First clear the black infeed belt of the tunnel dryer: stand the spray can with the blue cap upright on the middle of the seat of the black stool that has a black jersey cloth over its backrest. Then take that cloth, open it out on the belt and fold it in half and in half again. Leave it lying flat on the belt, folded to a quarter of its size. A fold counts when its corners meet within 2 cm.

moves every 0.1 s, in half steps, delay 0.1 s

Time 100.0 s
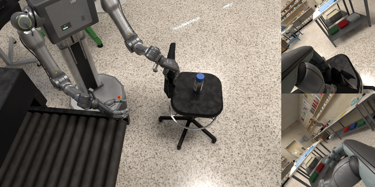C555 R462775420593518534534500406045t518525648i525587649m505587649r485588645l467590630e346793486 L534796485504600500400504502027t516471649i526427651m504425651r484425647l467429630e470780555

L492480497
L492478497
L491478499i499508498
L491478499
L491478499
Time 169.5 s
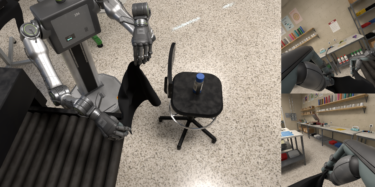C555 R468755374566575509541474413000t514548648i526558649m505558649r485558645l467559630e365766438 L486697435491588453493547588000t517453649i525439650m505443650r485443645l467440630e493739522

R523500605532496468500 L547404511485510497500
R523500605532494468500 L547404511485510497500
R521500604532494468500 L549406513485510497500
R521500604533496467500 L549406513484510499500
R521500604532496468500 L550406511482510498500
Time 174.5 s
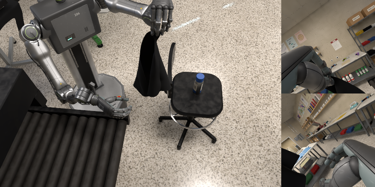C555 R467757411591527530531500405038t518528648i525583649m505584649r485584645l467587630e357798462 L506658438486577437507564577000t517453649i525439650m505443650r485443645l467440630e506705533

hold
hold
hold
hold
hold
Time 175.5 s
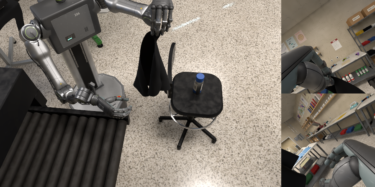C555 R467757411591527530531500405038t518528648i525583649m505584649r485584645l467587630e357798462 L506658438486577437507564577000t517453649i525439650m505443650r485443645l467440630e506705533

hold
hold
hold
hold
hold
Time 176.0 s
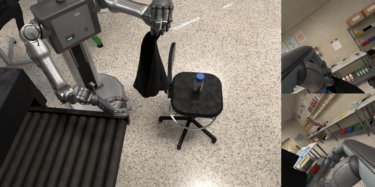C555 R467757411591527530531500405038t518528648i525583649m505584649r485584645l467587630e357798462 L506658438486577437507564577000t517453649i525439650m505443650r485443645l467440630e506705533

hold
hold
hold
hold
hold
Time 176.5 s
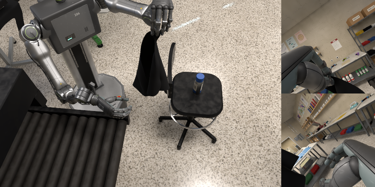C555 R467757411591527530531500405038t518528648i525583649m505584649r485584645l467587630e357798462 L506658438486577437507564577000t517453649i525439650m505443650r485443645l467440630e506705533

hold
hold
hold
hold
hold
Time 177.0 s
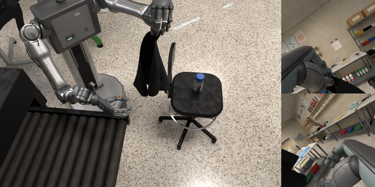C555 R467757411591527530531500405038t518528648i525583649m505584649r485584645l467587630e357798462 L506658438486577437507564577000t517453649i525439650m505443650r485443645l467440630e506705533

hold
hold
hold
hold
hold
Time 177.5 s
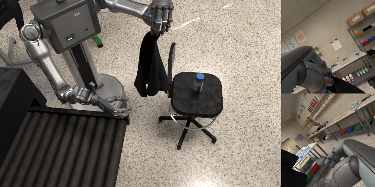C555 R467757411591527530531500405038t518528648i525583649m505584649r485584645l467587630e357798462 L506658438486577437507564577000t517453649i525439650m505443650r485443645l467440630e506705533

hold
hold
hold
hold
hold
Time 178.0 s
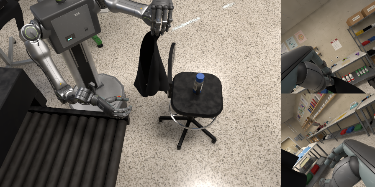C555 R467757411591527530531500405038t518528648i525583649m505584649r485584645l467587630e357798462 L506658438486577437507564577000t517453649i525439650m505443650r485443645l467440630e506705533

hold
hold
hold
hold
hold
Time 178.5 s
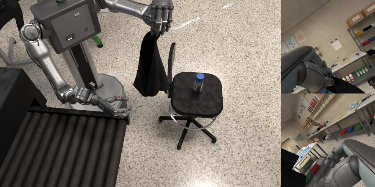C555 R467757411591527530531500405038t518528648i525583649m505584649r485584645l467587630e357798462 L506658438486577437507564577000t517453649i525439650m505443650r485443645l467440630e506705533

hold
hold
hold
hold
hold
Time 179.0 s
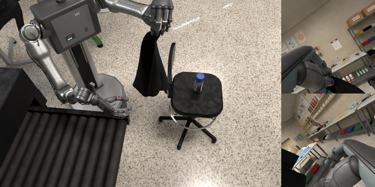C555 R467757411591527530531500405038t518528648i525583649m505584649r485584645l467587630e357798462 L506658438486577437507564577000t517453649i525439650m505443650r485443645l467440630e506705533

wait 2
R500496504500492500500
R503496507500484500500
R506494506499472502500
R507492507499464502500
R507492507499460502500
R508490510499458502500
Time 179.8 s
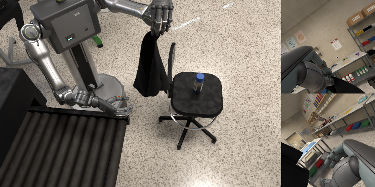C555 R468757413587528540542500409038t518528648i525583649m505584649r485584645l467587630e356794457 L506658438486577437507564577000t517453649i525439650m505443650r485443645l467440630e506705533

R506492509499464502500
R505490508499472502500
R500494504500484500500
L498496503
R498498503500498500500
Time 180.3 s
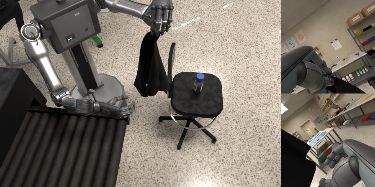C555 R470755415573529562565500424039t518528648i525583649m505584649r485584645l467587630e357786449 L506658438486577437507564577000t517453649i525439650m505443650r485443645l467440630e506705533

hold
R499498502
hold
hold
hold
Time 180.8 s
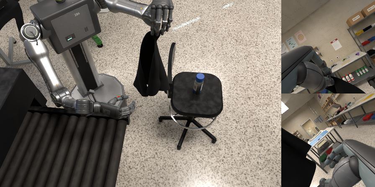C555 R470756415572529563566500424039t518528648i525583649m505584649r485584645l467587630e357786449 L506658438486577437507564577000t517453649i525439650m505443650r485443645l467440630e506705533

hold
hold
hold
hold
hold
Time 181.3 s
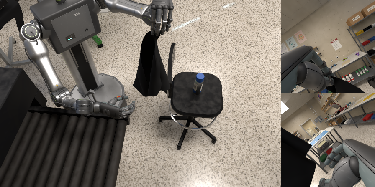C555 R470756415572529563565500424039t518528648i525583649m505584649r485584645l467587630e357786449 L506658438486577437507564577000t517453649i525439650m505443650r485443645l467440630e506705533

hold
hold
hold
hold
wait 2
R497488501500498500500 L490498505499506502500
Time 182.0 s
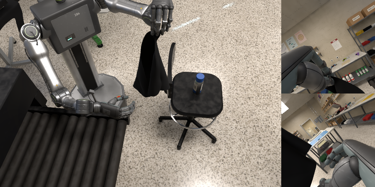C555 R470756415572529563565500424039t518528648i525583649m505584649r485584645l467587630e357786449 L506658438486577437507564577000t517453649i525439650m505443650r485443645l467440630e506705533

R496480500500494500500 L480498509499514502500
R492466497498492499500 L468498513497524501500
R491456496497488501500i500501500r500501500 L460500515498532499500
R490450494499488502500 L451500516498536499500
R490448494499486502500 L450498515499538502500
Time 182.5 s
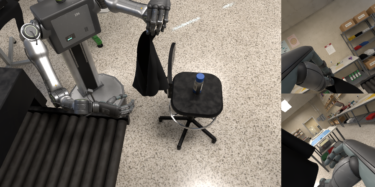C555 R469750415569530566569500428039t518528648i525584649m505584649r485585645l467587630e357782446 L501658440477576439518565574000t517453649i525440650m505443650r485443645l467440630e507705533

R490450494500486500500 L449498517499540502500
R489448495498486499500t500499500 L451500516499540502500
R491450496498486499500 L451500516499538502500
R491450496497486501500 L451500516499538502500
R492450497499484502500 L449498517499538502500
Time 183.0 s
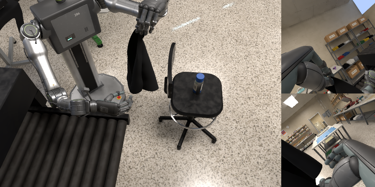C555 R467740414562530572576500435040t518527648i525584649m505584649r485585645l467587630e358772439 L490659443461575447536565566000t517453649i525440650m505442650r485443645l467440630e505703531

R493450500499484502500 L449498517500538500500
R492450502499484502500 L450500515500538500500
R493452503497484501500 L450500515500538500500
R494454506497484501500 L450500515499540502500
R496454507497484501500 L447500516499540502500
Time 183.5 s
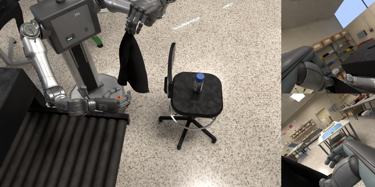C555 R465729413551532580584500446040t518527648i525584649m505584649r485585645l467587630e361761433 L478659447446575461555566551000t516453649i525440650m505442650r485443645l467440630e501700527

R495456508499482502500 L450500515499538502500
R495456511497482501500 L449498517500538500500
R496456514497482501500 L447500516500538500500
R496458514497482501500 L450500515500538500500
R497464512497484501500 L456500512500532500500
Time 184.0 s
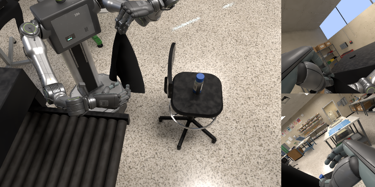C555 R464720415540533585591500458040t518527648i525584649m505584649r485585645l467587630e365749430 L467659450436574478567567533000t516453649i525440649m505442650r485443645l467440630e494694521

R498470511497488501500 L466498512500524500500
L477500509500514500500
hold
hold
L498498506
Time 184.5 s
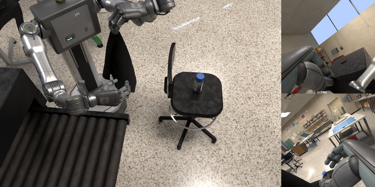C555 R463716417534534587593499464040t518527648i525584649m505584649r485585645l467587630e368742430 L461659451434574488571567523000t516453649i525440649m505442650r485443645l467440630e488690518

hold
hold
hold
L498500506
R500498504
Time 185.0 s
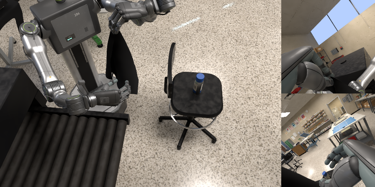C555 R463716417534535587593499464040t518527648i525584649m505584649r485585645l467587630e368742430 L461659452434574488571567523000t516453649i525440649m505442650r485443645l467440630e488690518

hold
L498500506
hold
hold
hold
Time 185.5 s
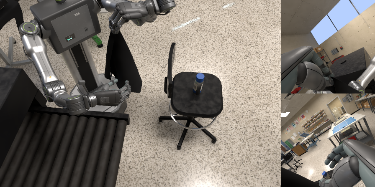C555 R464716417534535587593499464040t518527648i525584649m505584649r485585645l467587630e368743430 L462659452434574488571567523000t516453649i525440649m505442650r485443645l467440630e488691518

hold
hold
hold
hold
hold
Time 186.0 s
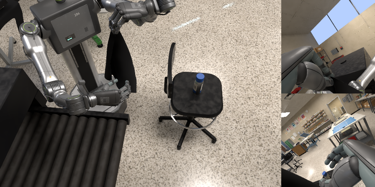C555 R464716417534535587593499464040t518527648i525584649m505584649r485585645l467587630e368743430 L462659452434574488571567523000t516453649i525440649m505442650r485443645l467440630e488691518

hold
hold
hold
hold
hold
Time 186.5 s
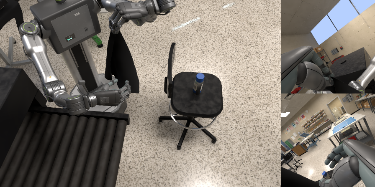C555 R464716417534535587593499464040t518527648i525584649m505584649r485585645l467587630e368743430 L462659452434574488571567523000t516453649i525440649m505442650r485443645l467440630e488691518

hold
hold
hold
hold
hold
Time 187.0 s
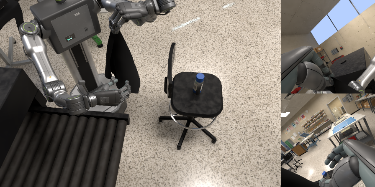C555 R463716417534535587593499464040t518527648i525584649m505584649r485585645l467587630e368743430 L462659452434574488571567523000t516453649i525440649m505442650r485443645l467440630e488691518

hold
hold
hold
hold
hold
hold
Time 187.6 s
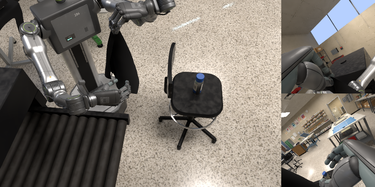C555 R463716417534535587593499464040t518527648i525584649m505584649r485585645l467587630e368743430 L462659452434574488571567523000t516453649i525440649m505442650r485443645l467440630e488691518

hold
hold
hold
hold
hold
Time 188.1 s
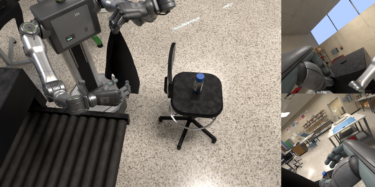C555 R463716417534535587593499464040t518527648i525584649m505584649r485585645l467587630e368743430 L462659452434574488571567523000t516453649i525440649m505442650r485443645l467440630e488691518

hold
hold
hold
hold
hold
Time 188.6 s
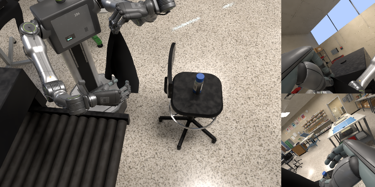C555 R463716417534535587593499464040t518527648i525584649m505584649r485585645l467587630e368743430 L462659452434574488571567523000t516453649i525440649m505442650r485443645l467440630e488691518

hold
hold
hold
hold
R494510506502498501500 L502496508
R489524510502496501500 L505496510
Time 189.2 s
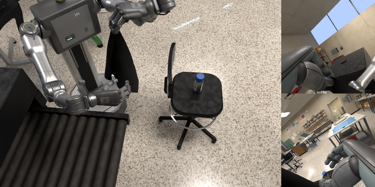C555 R463716417534535587593499464040t518527648i525584649m505584649r485585645l467587630e368743430 L462659452434574488571567523000t516453649i525440649m505442650r485443645l467440630e488691518

R484544514503494499500 L512494515500498500500
R482556517503492499500 L516492515
R479566518506492499500 L520490517500496500500
R478566519506492499500 L520490517
R477566521504492498500 L519492519498496499500
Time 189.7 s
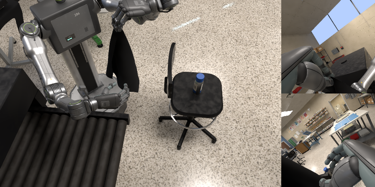C555 R460727419530532590595500468040t518527648i525584649m505584649r485585645l467587630e365750431 L465658454434574487570567524000t516453649i525440649m505442650r485443645l467440630e490689519

R476562523503492499500 L520490517
R475556527503492499500 L520490517500496500500
R476548530503492499500 L520490517
R477542535503492499500 L517492518500496500500
R478534538503492499500 L520490517
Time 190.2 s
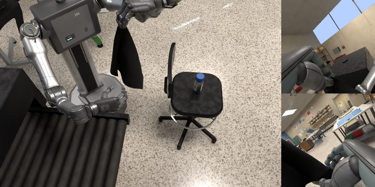C555 R455740424525530592597500474040t518527648i525584649m505584649r485585645l467587630e361762434 L470656457434574485570567526000t516453649i525440649m505442650r485443645l467440630e492688522

R476528541503492499500 L520490517500496500500
R475522543503494499500 L520490517
R478518538503494499500 L514494516
R482512531 L510494514500498500500
R490506520
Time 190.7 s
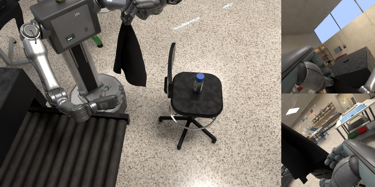C555 R450746433521528594598500478040t518527648i525584649m505584649r485585645l467587630e358772438 L475655459435574484569567527000t516453649i525440649m505442650r485443645l467440630e494686525

hold
hold
hold
hold
hold
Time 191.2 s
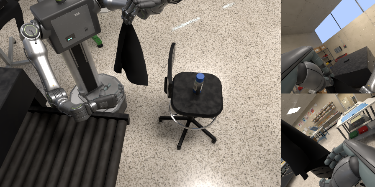C555 R449747434520527594598500479040t518527648i525584649m505584649r485585645l467587630e357774439 L476654460435574483569567528000t516453649i525440649m505442650r485443645l467440630e495685525

hold
hold
hold
hold
hold
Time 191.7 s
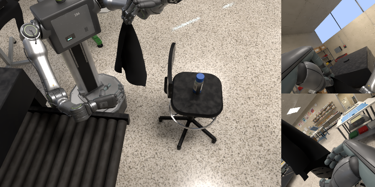C555 R449746434520527594598500479040t518527648i525584649m505584649r485585645l467587630e357774439 L476654460435574483569567528000t516453649i525440649m505442650r485443645l467440630e495685525

hold
hold
hold
hold
hold
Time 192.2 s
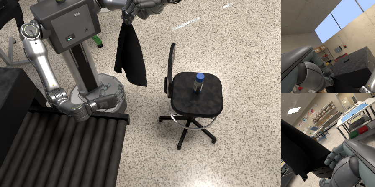C555 R449746434520527594598500479040t518527648i525584649m505584649r485585645l467587630e357774439 L476654460435574483569567528000t516453649i525440649m505442650r485443645l467440630e495685525

hold
hold
hold
hold
hold
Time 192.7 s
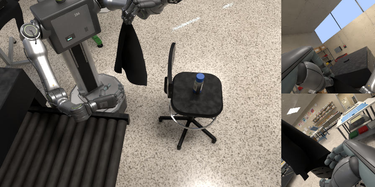C555 R449746434520527594598500479040t518527648i525584649m505584649r485585645l467587630e357774439 L476654460435574483569567528000t516453649i525440649m505442650r485443645l467440630e495685525

hold
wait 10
Rm500501500r500501500l500501500
R502502508503496499500
R505508518506492499500t500499500i500501500m500501500l500502500
R512514529508486498500m500501500l500501500
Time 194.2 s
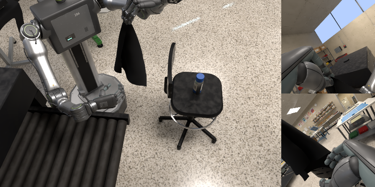C555 R449747434520527594598500479040t518527648i525584649m505585649r485586645l467587630e357774439 L476654460435574483569567528000t516453649i525440649m505442650r485443645l467440630e495685525

R517520537510482499500t500498500i500502500m500501500r500501500l500501500
R520522544513480499500m500501500
R518522545514480500500m500501500l500501500
R516518539513484499500
R512514529508488498500
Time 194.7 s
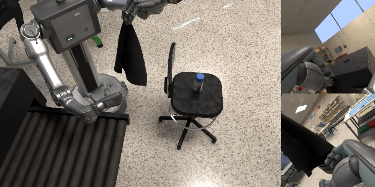C555 R453751442507518598600501492044t518525648i525586649m505586649r485587645l467589630e364775444 L476654460435574483569567528000t516453649i525440649m505442650r485443645l467440630e495685525

R505508518504492498500
hold
hold
R498496503500500500500
hold
hold
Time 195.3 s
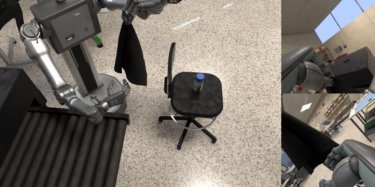C555 R454753446502514599600500498044t518525648i525586649m505587649r485587645l467589630e367775446 L476654460435574483569567528000t516453649i525440649m505442650r485443645l467440630e495685525

R501496513497498501500
R503492525496496500500t500501500i500499500m500499500r500499500l500499500
R505486544493494500500t501503500
R508482558493492500500t501507499i500497500m500498500r500498500l500498500
R507478564493492500500t500501500i500498500m500498500
